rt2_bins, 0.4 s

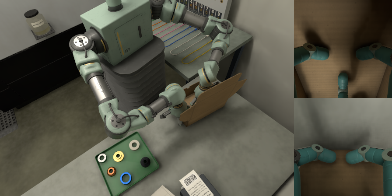R 429 -13 19, 5 16 -99, -70 71 8, 29, tips 0 -21 129, 14 5 127, -28 16 145. L 453 138 3, 1 0 -100, 97 23 0, 48, tips 0 31 133, 28 -16 132, -28 -16 133. Base. Camera 719 -405 869, -49 34 -80, 68 72 -12

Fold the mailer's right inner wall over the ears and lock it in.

0 128 128 129 128 128 128 249 128 135 126 121 124 125 134 125 121 128 128 128 128 128 128 164 128 128 128 128 128 128 128 128 128 128 128 128
